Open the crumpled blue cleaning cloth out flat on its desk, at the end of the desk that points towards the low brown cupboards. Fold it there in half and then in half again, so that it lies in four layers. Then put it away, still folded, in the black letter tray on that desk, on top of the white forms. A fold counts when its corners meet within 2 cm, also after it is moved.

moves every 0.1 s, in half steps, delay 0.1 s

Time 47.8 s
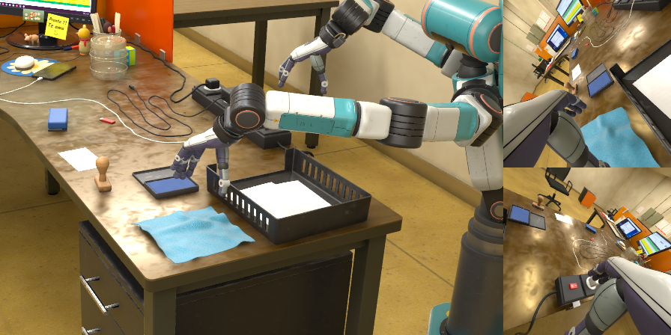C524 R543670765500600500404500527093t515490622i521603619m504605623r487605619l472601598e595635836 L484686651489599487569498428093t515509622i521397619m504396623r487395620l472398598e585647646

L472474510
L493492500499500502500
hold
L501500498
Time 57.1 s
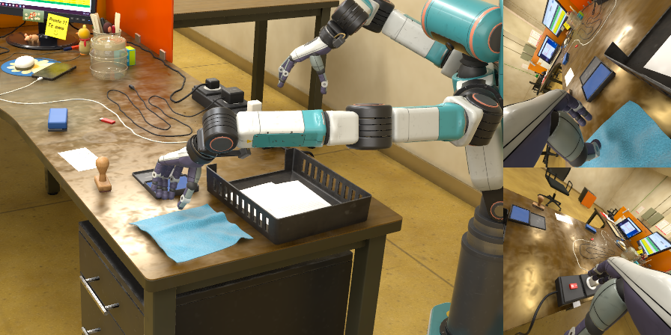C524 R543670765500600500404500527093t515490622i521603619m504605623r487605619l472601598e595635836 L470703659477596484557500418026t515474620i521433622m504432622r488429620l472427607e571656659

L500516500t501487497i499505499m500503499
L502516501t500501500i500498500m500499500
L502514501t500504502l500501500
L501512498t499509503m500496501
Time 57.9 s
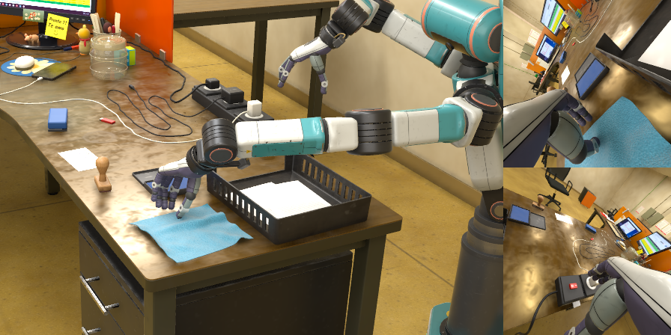C524 R543670765500600500404500527093t515490622i521603619m504605623r487605619l472601598e595635836 L470708659477596484557500418030t515475622i521430622m504429623r488429620l472428607e571658659

hold
hold
L500498500
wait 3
L500500500
L500504500
L500506500
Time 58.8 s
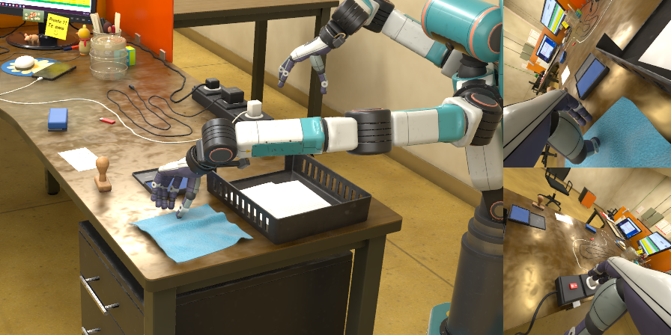C524 R543670765500600500404500527093t515490622i521603619m504605623r487605619l472601598e595635836 L470709659477596484557500418030t515475622i521430622m504429623r488429620l472428607e571658659

L500506500
Li500499501
L501506498
Li500497501
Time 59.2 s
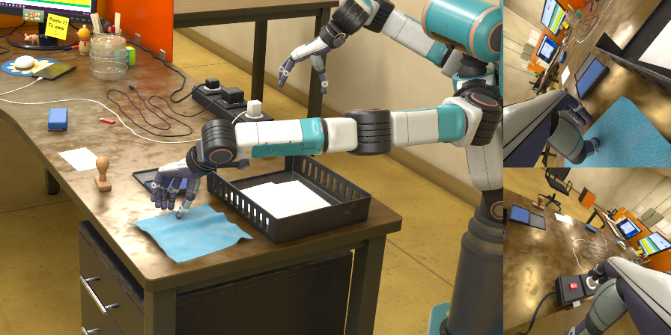C524 R543670765500600500404500527093t515490622i521603619m504605623r487605619l472601598e595635836 L469709660476596484557500418030t515475622i521431622m504429623r488429620l472428607e571659660

hold
Li500498500
L500508500t500496500i500507500m500503501r500504500l500506500
Lt500494499i500508499m500504500r500506500l500508500
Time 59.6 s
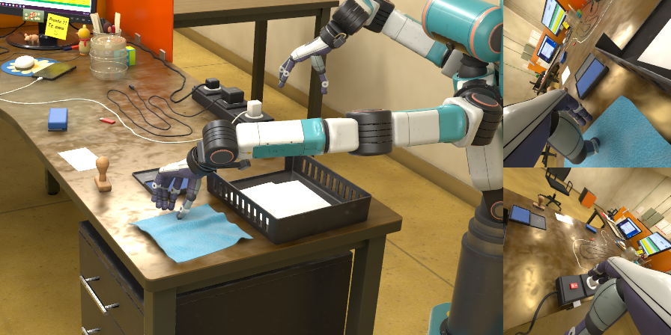C524 R544670765500600500404500527093t515490622i521603619m504605623r487605619l472601598e595636836 L470709659476596484557501418031t515475622i521430623m504429623r488429620l472428607e571659659

L502508497t500494500i500508499m500505500r500506500
L504508493t500495500i500508499m500506500r500506500l500505500
L507508490t500496500m500505500r500506500
L509508487t500496500m500505500r500506500l500503500
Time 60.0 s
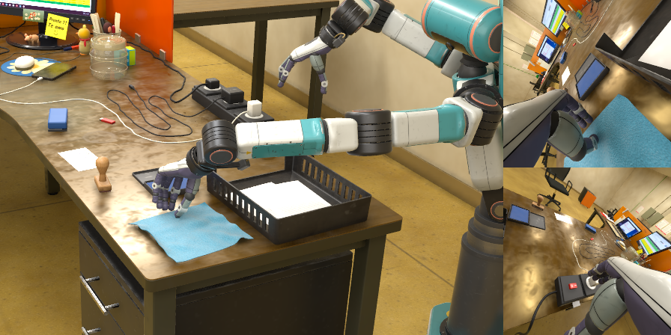C524 R543670766500600500404500527093t515490622i521603619m504605623r487605619l472601598e595636836 L470709660476596484557501418020t515469622i520434623m504435623r488436620l472436607e571659659

L508508488t500496500i501505499m500505500r500506500l500503500
L507508490t500497500i501505499m500505500r500506500
L507508490t500497500m500505500r500506500l500502500
L507508490t500496500i500503499m500505500r500506500l500502500
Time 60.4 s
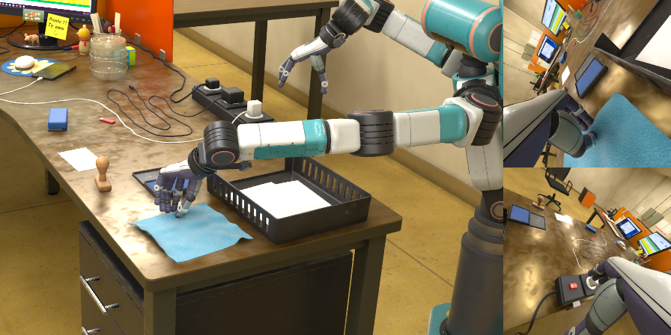C524 R543670765500600500404500527093t515490622i521603619m504605623r487605619l472601598e595635836 L471709658476596484557501418010t515464622i521438623m504441623r488443620l472439607e572658658

L507508490m500505500r500506500
L507508490t500496500m500505500r500505499l500502500
L507508490t500496500i500502500m500506500l500502500
Lt500496500i500498500m500506499l500502500
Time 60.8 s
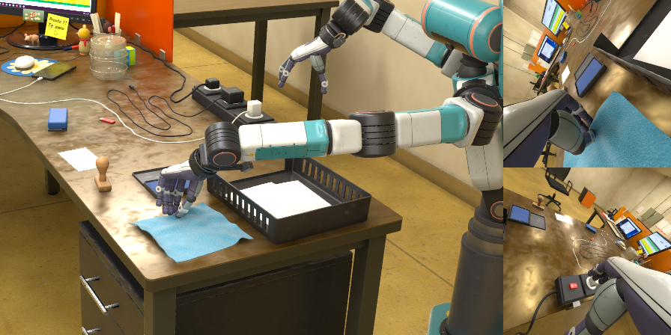C524 R544670765500600500404500527093t515490622i521603619m504605623r487605619l472601598e595635836 L471709657476596484557501418002t515460622i521438622m504447623r488451619l472442607e573658656

L503510495t500496500i500497500r500501500l501502500
Lt500496500l501503500
Lt500495500l500503500
Ll500504499
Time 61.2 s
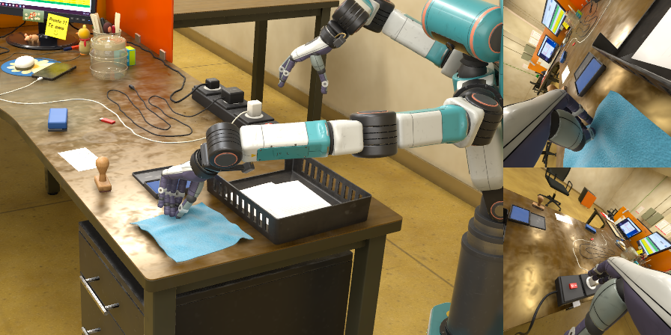C524 R544670765500600500404500527093t515490622i521603619m504605623r487605619l472601598e595635836 L472709656476596484557501418000t515457622i521436623m504450623r488453619l473444607e573658656

L501510498t501495498i500504499m500503499r500497500
Lt501490495i500509498m501505498r500498500
L501512498506500502500t502485492i500511498m501507497l500501500
L505512496515500510500
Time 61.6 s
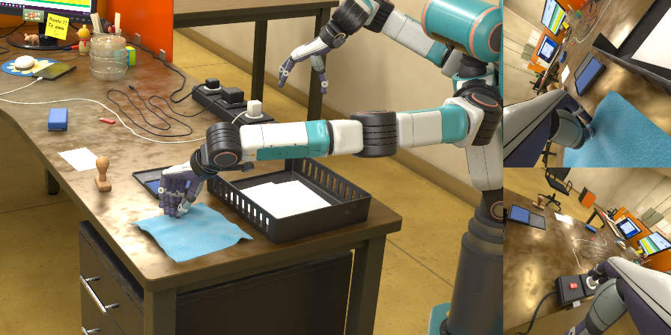C524 R544670766500600500404500527093t515490622i521603619m504605623r487605619l472601598e596636836 L472709657476596485557501418000t515454622i521438623m504450624r488451619l472448606e573659656

L506510494522500514500
L504510493524500515500
L504508493518500512500
L503508495512500508500
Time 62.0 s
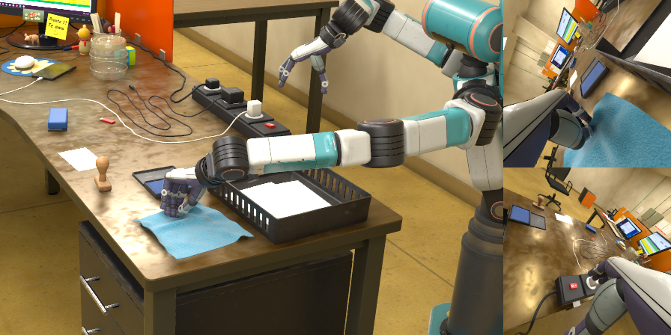C524 R544670765500600500404500527093t515490622i521603619m504605623r487605619l472601598e595636836 L472709656466594499556520420000t515452620i521439623m504451623r488451619l472448607e578663650

L502504497508500505500
L503494495508500505500
L504486493509500508500
L506480494511500509500t501491496i499506499m500505498
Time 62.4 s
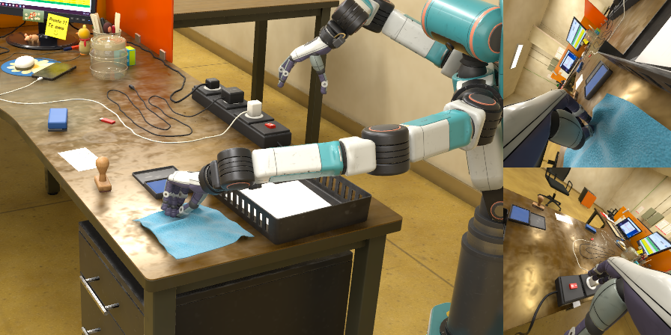C524 R543670765500600500404500527093t515490622i521603619m504605623r487605619l472601598e595636836 L472708655462592506555528421000t515452621i522439623m504451623r488451619l472448607e580664647

L506478494512500508500t501495498i499504499m500504498
L504478493512500508500t501496499i499503500m500503499
L504482493510500507500
hold
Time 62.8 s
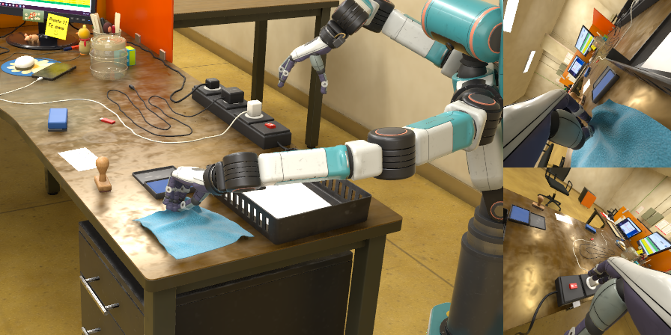C524 R543670765500600500404500527093t515490622i521603619m504605623r487605619l472601598e595635836 L473704654456589514553538424000t515453621i521439623m503451623r488451619l472448607e583664645

hold
hold
L500498500
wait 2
L497504508493500496500
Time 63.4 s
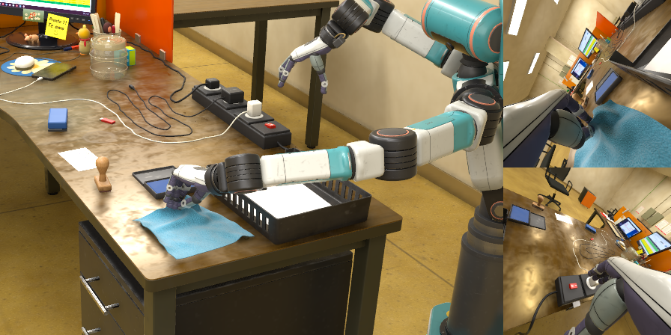C524 R543670765500600500404500527093t515490622i521603619m504605623r487605619l472601598e595635836 L473703654455588515553539425000t515453621i521439623m503451624r488451619l472448607e583664645

L493510515488500492500
L490512515485500490500
L491512513486500489500
L492512516486500489500
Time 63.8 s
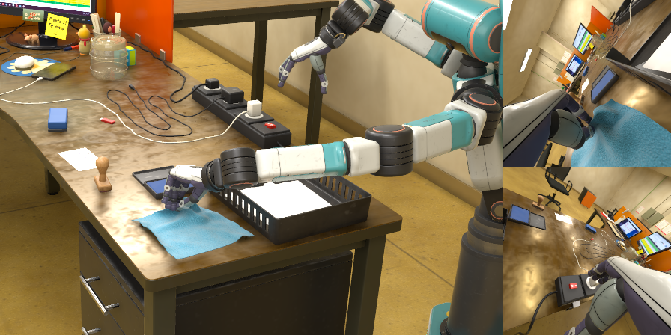C524 R543670765500600500404500527093t515490622i521603619m504605623r487605619l472601598e595635836 L472705656460591508554531422000t515453621i521439623m503451624r488451619l472448607e580663647

L491510513487500491500
L496504507492500495500
L501500503497500498500
hold
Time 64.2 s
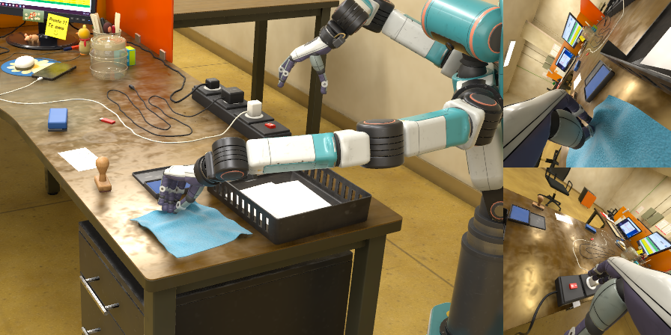C524 R543670765500600500404500527093t515490622i521603619m504605623r487605619l472601598e595635836 L471708658466594500556520420000t515453621i521439623m503451624r488451619l472448607e577661652

hold
Lm501503498
L499498502t500503500i500498500m500496500r499493502l498494501
Lt499523503i500484501m499475503r499478503l496480502
L499498502t499538502i500474500m499466501r499461501l499465498
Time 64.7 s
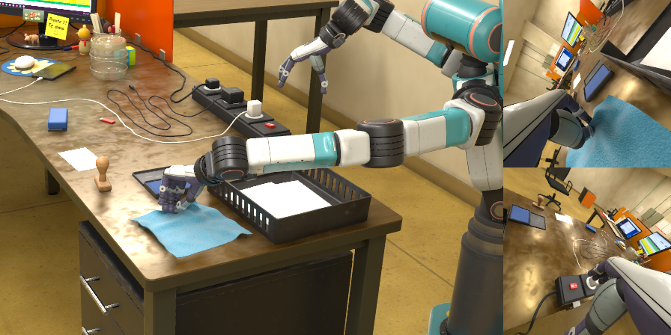C524 R543670765500600500404500527093t515490622i521603619m504605623r487605619l472601598e595635836 L470708658466594500556520420000t516454621i521438623m504449624r487447620l471445607e576661652

L499498502t500537500i500475500m501465499r500470499l501469496
L501492503t500526498r501484498
L504462498492500495500t501518497r501492498l502491497
L507432493483496489500t502510498m500497499
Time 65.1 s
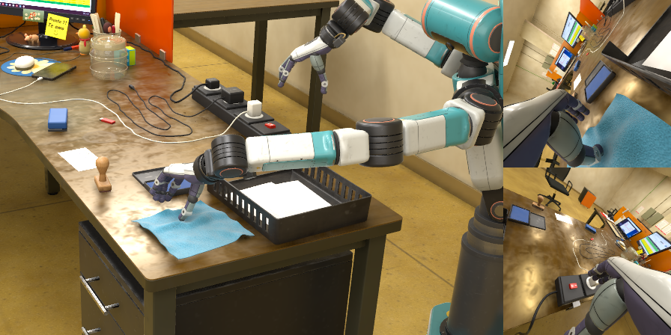C524 R543670765500600500404500527093t515490622i521603619m504605623r487605619l472601598e595636836 L470706659467594499556519419066t515493622i521411623m504412624r487414620l471412605e576659652

L509436494489484491500t501502500l501498499
L507466493499472494500t500498501
L507482490503466495500t499497501
L507482493505466496500t499498500
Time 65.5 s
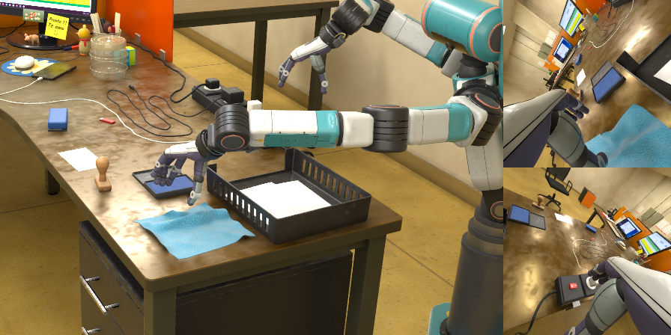C524 R543670765500600500404500527093t515490622i521603619m504605623r487605619l472601598e595635836 L472696657473596490566511426072t516497622i521410623m504410623r487409620l472409603e578653651

L510480492504466498500
L510482492504466498500l500501500
L508482491505464496500e520468494
L508482491505464496500l500500501
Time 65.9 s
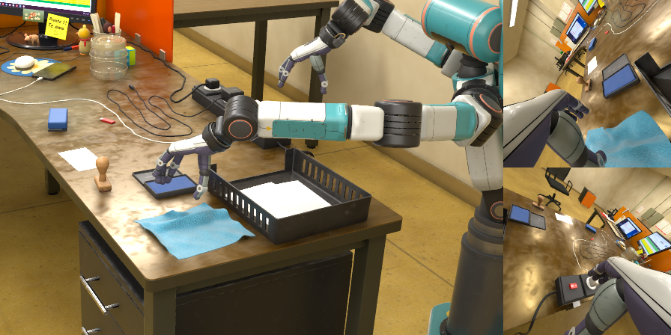C524 R543670765500600500404500527093t515490622i521603619m504605623r487605619l472601598e595636836 L474692655479597486585511448070t515495622i521410623m504410623r487409620l472410603e584646647

L508480491502466497500
L509482489502466497500
L510482492505466496500
L510482492505466496500
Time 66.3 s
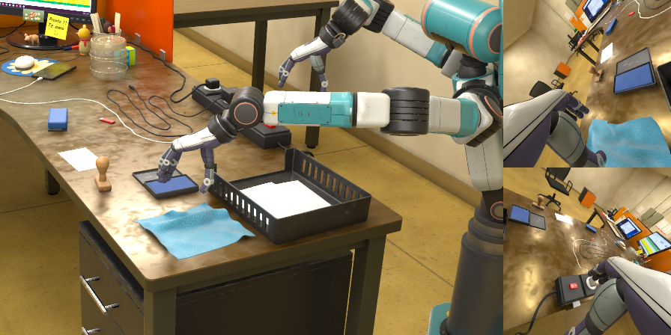C524 R543670765500600500404500527093t515490622i521603619m504605623r487605619l472601598e595636836 L476689653485598484595509470070t515495622i521410623m504410623r487409620l472409604e586641647

L508482491503464495500
L509482489502464497500
L509482489504466498500
L509482489505466496500
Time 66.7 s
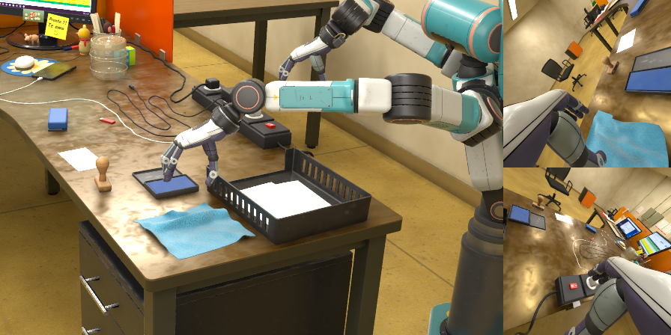C524 R543670765500600500404500527093t515490622i521603619m504605623r487605619l472601598e595636836 L478685651492598484600507496070t515495622i521410623m504410623r487409620l472409604e587635649

L508482491503464495500
L508482491502464497500
L509482489502466497500
L509482489505466496500
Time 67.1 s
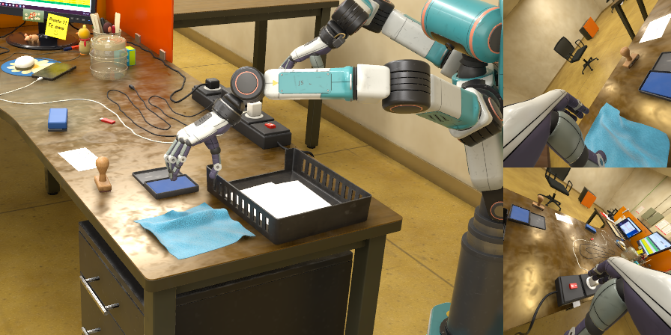C524 R543670765500600500404500527093t515490622i521603619m504605623r487605619l472601598e595636836 L480681648500599486596504526070t515495622i521410623m504410623r487409620l472409604e586629654

L508480491505466496500
L508484491502468497500
L504490493501480498500
hold
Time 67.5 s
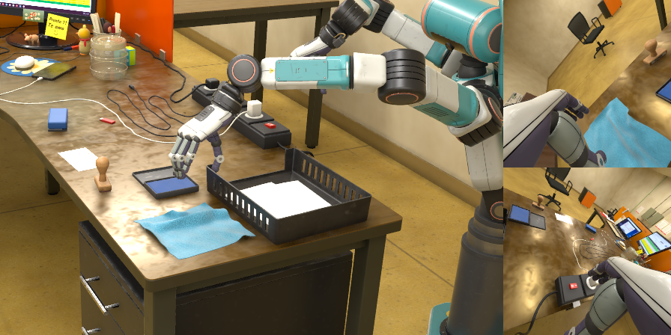C524 R543670765500600500404500527093t515490622i521603619m504605623r487605619l472601598e595636836 L482678646505599489588501547070t515495622i521410623m504410623r487409620l472409604e584627658

hold
L502498501
L504502498
L511530479497496498500
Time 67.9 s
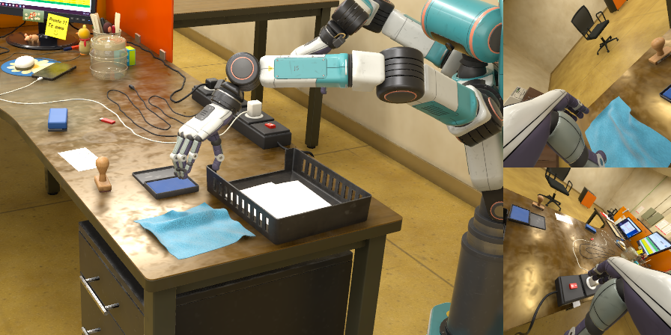C524 R543670765500600500404500527093t515490622i521603619m504605623r487605619l472601598e595636836 L482677646505599490587500549070t515495622i521410623m504410623r487409620l472409604e584626658

L522560459496490495500
L527576451496488495500
L529572452495488497500
L524564463495490497500
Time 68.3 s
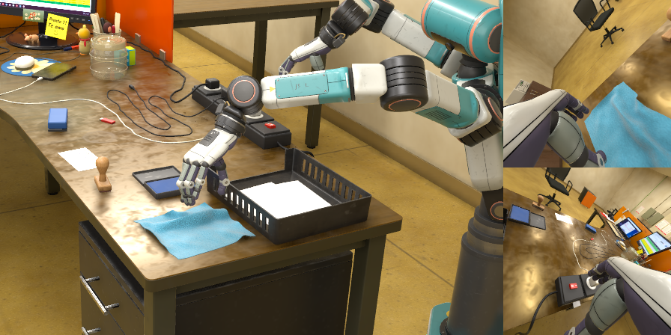C524 R543670765500600500404500527093t515490622i521603619m504605623r487605619l472601598e595636836 L487690637509599487583499555070t515495622i521410623m504410623r487409620l472409604e585630655

L515558476497494498500
L506550487
L503542495
L501536498
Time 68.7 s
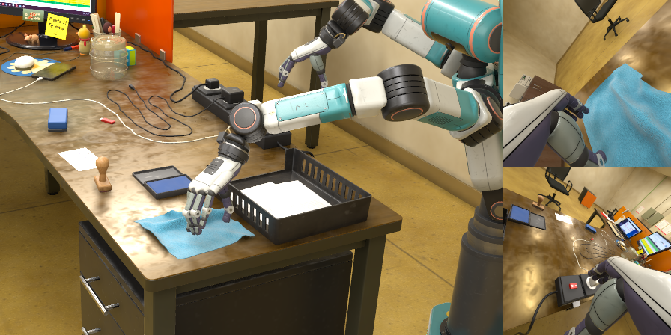C524 R543670765500600500404500527093t515490622i521603619m504605623r487605619l472601598e595636836 L489704632511598486581499559070t515495622i521410623m504410623r487409620l472409604e584634652

L502534501
L502520501
hold
L500498500
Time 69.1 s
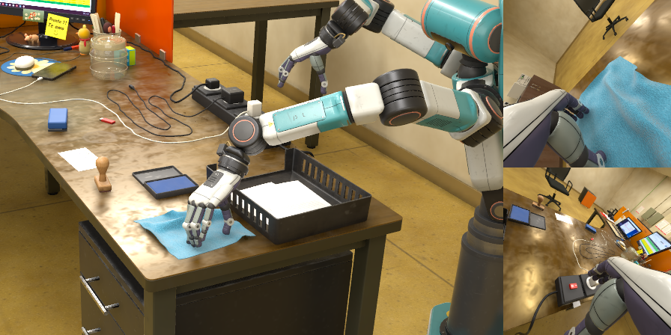C524 R543670765500600500404500527093t515490622i521603619m504605623r487605619l472601598e595636836 L489709632511598486581499558070t515495622i521410623m504410623r487409620l472409604e584636652

hold
hold
L502500501
L502502501
L501504498
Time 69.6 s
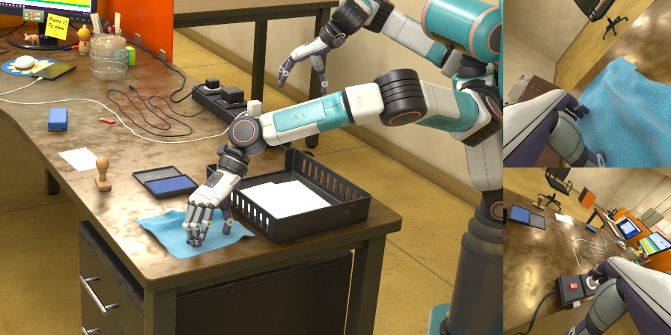C524 R543670765500600500404500527093t515490622i521603619m504605623r487605619l472601598e595636836 L489709632511598486581500558070t515495622i521410623m504410623r487409620l472409604e583636652

L501506498
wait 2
L505506489
L510506473500504500500
L514506459499508497500t500499500
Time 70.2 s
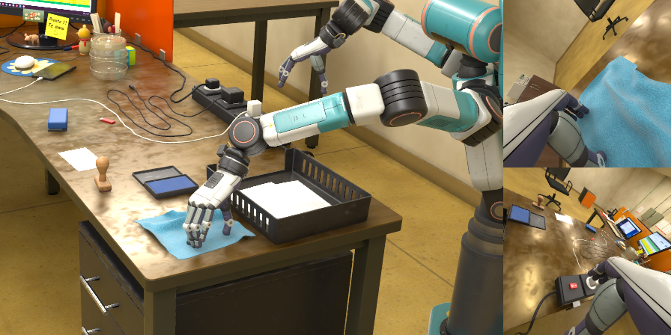C524 R543670765500600500404500527093t515490622i521603619m504605623r487605619l472601598e595636836 L490709630511598486582499557070t516496622i521410623m504410623r487409620l472409604e584637651

L518506454499510497500
L519506455500508500500t499499500
L521506456500506500500
L523506458500506500500
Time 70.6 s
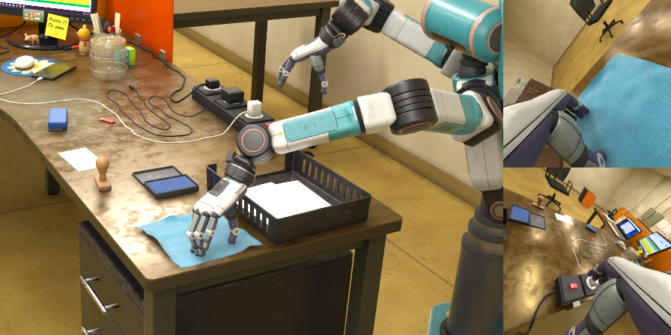C524 R543670765500600500404500527093t515490622i521603619m504605623r487605619l472601598e595636836 L493709622510598485585499553070t516495622i521410623m504410623r487409620l472409604e588639646

L523508458500506500500
L519508467498506499500
L512508482
Lt498500501
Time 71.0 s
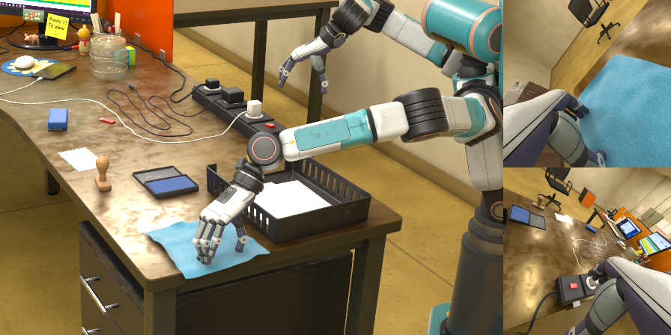C524 R544670765500600500404500527093t515490622i521603619m504605623r487605619l472601598e595636836 L496709615509598485587499549069t516494622i521410623m504410623r487409620l472409604e593641641

hold
hold
L503462495t498500500
L505430492502498501500t500496500i500504501m500504500r500504500l500503501
L504440493508486505500t501498499i500502500m500500499r500505500l500505502
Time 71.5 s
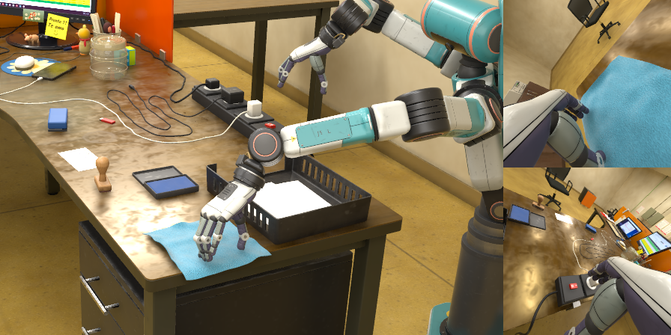C524 R543670765500600500404500527093t515490622i521603619m504605623r487605619l472601598e595636836 L497704614510598485587499549069t514494623i521410623m504410623r487409620l472410604e594641641

L505476492513474509500t501494500i500503501m500502500r500506500
L503494492517470511500t500501500i500499500m500501500r500500499l500499500
L504494493517470514500t500499500i500502500m500503500r500501500l500499500
L506492494517468514500t500497500m500502500
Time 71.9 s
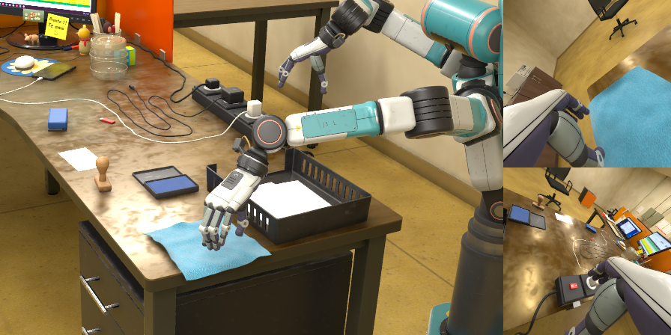C524 R543670765500600500404500527093t515490622i521603619m504605623r487605619l472601598e595636836 L497699613505600497576498565063t515491622i521413623m504413623r487414619l472413605e596639640

L506494494517468511500t500500499i500499500r500501500l500501500
L504494493517470511500t500500499i500499500
L504494493517470514500t500495499i500503500m500502500
L507496493517468514500t500501500i500501500m500501500l500498499
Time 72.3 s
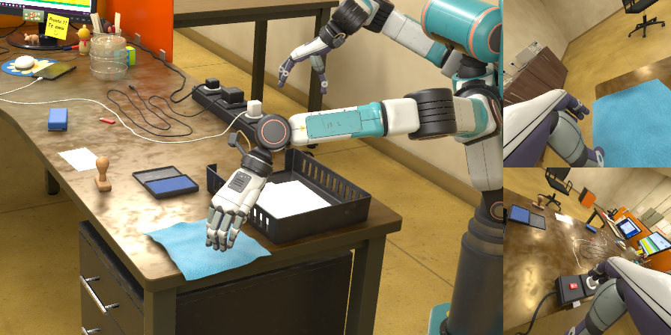C524 R543670765500600500404500527093t515490622i521603619m504605623r487605619l472601598e595636836 L498697612493599512557494582060t515489621i521414623m504414623r487415619l472413605e598640638

L507496493517468511500t500501501i500499500l500500501
L507496493517470511500t500495500i500502500m500502500
L507496493517470511500t500501500i500501500m501500500l501503501
L507496493518468512500t500501500m500499500l500501500
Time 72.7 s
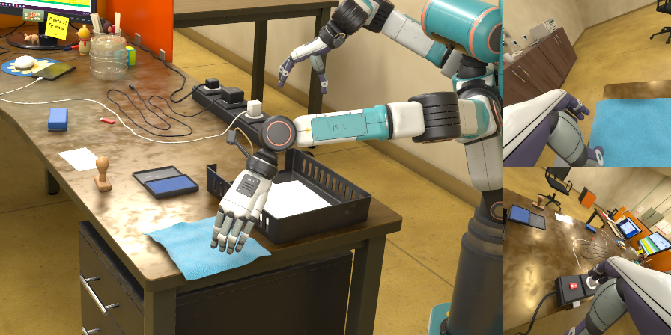C524 R543670765500600500404500527093t515490622i521603619m504605623r487605619l472601598e595636836 L499697611482596521539488591057t515487622i521415623m504416623r487415619l472413605e599641637

L506496494517468514500m500499500
L506496494516470513500
L509496494517470511500l500499500
L508498495518470512500
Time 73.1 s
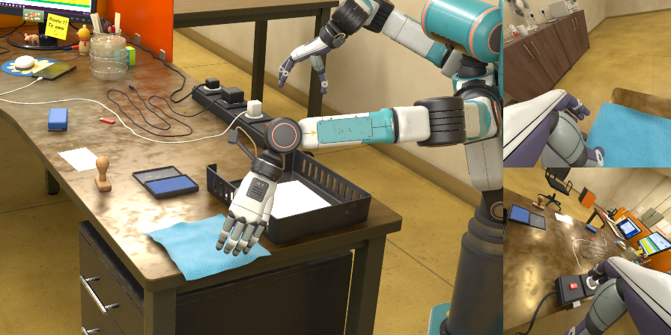C524 R543670765500600500404500527093t515490622i521603619m504605623r487605619l472601598e595636836 L499696610467591527518478596060t515490622i521415623m504415623r487415619l472414605e602642635

L506500494518470512500
L506498494517468511500e509500497
L508500495517468511500e510500495
L507498497516470513500
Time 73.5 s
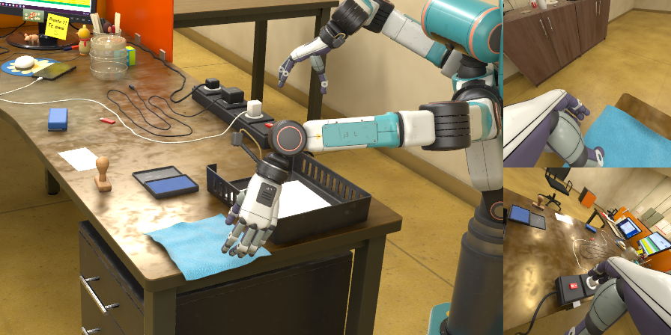C524 R543670765500600500404500527093t515490622i521603619m504605623r487605619l472601598e595636836 L500695609453583529498466594060t515490622i521415623m504415623r487415619l472413605e604643634

L507506497516472513500
L507526493513478509500
L509542489508484505500
L508532491503492502500
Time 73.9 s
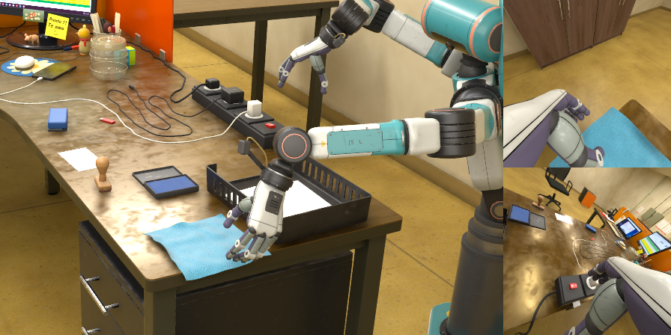C524 R543670765500600500404500527093t515490622i521603619m504605623r487605619l472601598e595635836 L502700607440576527483455587060t515490622i521415623m504415623r487415619l472413605e607648631

hold
hold
L500498500
hold
